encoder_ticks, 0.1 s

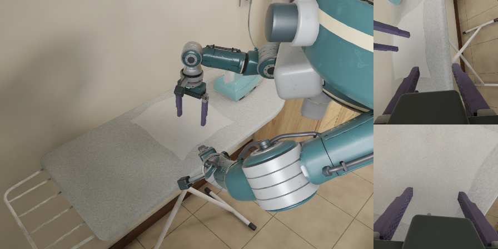R joints 23 14 1 74 12 -98 116, 355 -277 930, 0 0 -100, -86 51 0, 80. L joints 69 16 -129 80 32 7 -27, 307 -70 950, 8 -77 -64, -52 51 -68, 58. Torso joints 738. Camera 352 525 1583, 2 -76 -65, -100 -2 0
2308,2202,2056,2892,2189,936,3369,80,2834,2232,585,2953,2417,2130,1743,58,738

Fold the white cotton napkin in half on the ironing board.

2309,2206,2057,2912,2193,914,3372,80,2852,2239,584,2980,2436,2118,1732,58,723
